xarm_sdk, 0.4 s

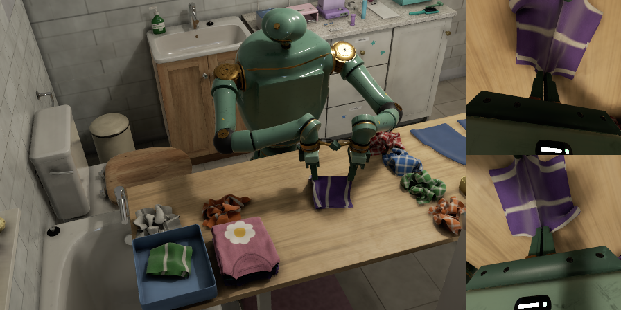R 500 -31 78, 14 10 -98, 93 -36 10, 2. L 545 90 77, 5 -17 -98, -93 35 -10, 5. Base. Camera 1736 -585 1243, -77 16 -62, 26 96 -7
right.set_servo_cartesian([499.8, -30.8, 78.2, 174.2, -8.4, 69.8])
right.set_gripper_position(17)
left.set_servo_cartesian([545.4, 90.0, 76.7, -173.9, -7.9, -111.4])
left.set_gripper_position(36)
base.move(0.0, 0.0, 0.0)

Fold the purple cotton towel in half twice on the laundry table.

right.set_servo_cartesian([528.1, -44.2, 117.2, 167.2, -7.8, 75.0])
right.set_gripper_position(31)
left.set_servo_cartesian([564.2, 81.7, 117.1, -167.1, -7.9, -108.1])
left.set_gripper_position(40)
